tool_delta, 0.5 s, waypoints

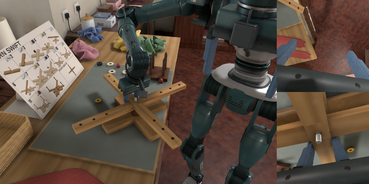R -32 559 711, -16 96 25, -84 0 -54, 35. L 185 229 355, 0 100 0, 74 0 -67, 110. Base. Camera 645, 0 59 80, 100 0 0

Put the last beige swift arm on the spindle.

R502500504500500501515 L500500500 B500500500
